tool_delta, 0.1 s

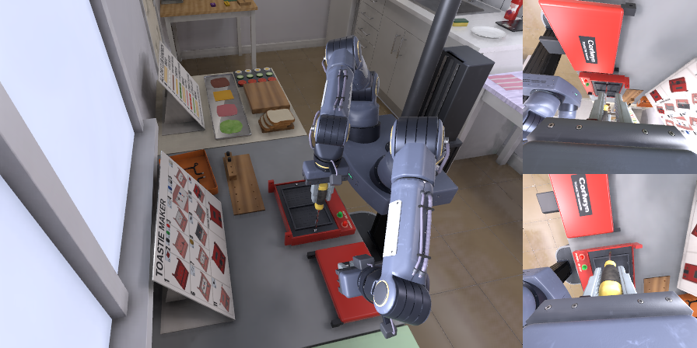R 162 674 620, 0 100 -2, -99 0 -16, 29. L 197 684 404, -14 71 69, -98 0 -20, 18. Base. Camera 1691, -1 69 73, 100 1 0

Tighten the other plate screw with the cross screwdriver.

R500500502500500509471 L500500500 B500500500
